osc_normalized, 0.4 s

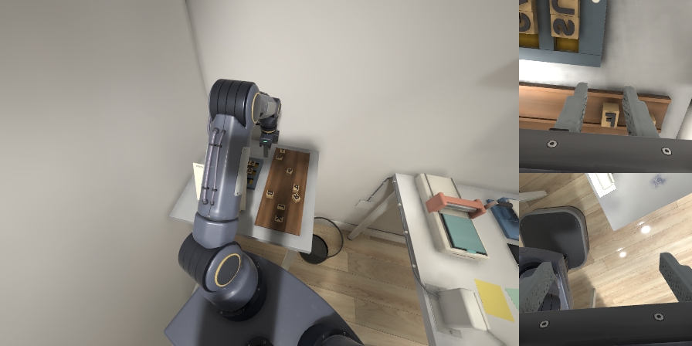R 296 -420 1234, 0 0 -100, 0 -100 0, 110. L 541 372 871, -1 0 -100, 92 39 -1, 36. Base. Head 36 52. Camera 33 44 1484, 50 36 -79, 59 -81 0

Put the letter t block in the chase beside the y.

[0.001, -0.002, -0.001, 0.000, 0.000, 0.000, -1.00, 0.343, -0.141, -0.028, -0.002, 0.000, 0.023, 0.34, 0.000, 0.000, 0.000, 0.000, 0.000]
